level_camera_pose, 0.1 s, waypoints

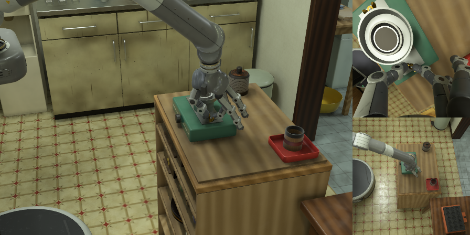R 110 714 1221, 7 98 17, 93 0 -38, 9, tips 0 -19 175, 30 103 172, 0 13 176, -30 104 172. Camera 803, 0 51 86, 100 0 0
R528679555507598517593500462009t500500500i500500500m500500500r500500500

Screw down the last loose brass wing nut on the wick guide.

R528678555507598516592500462000t500523489i500494503m500470484r500494503
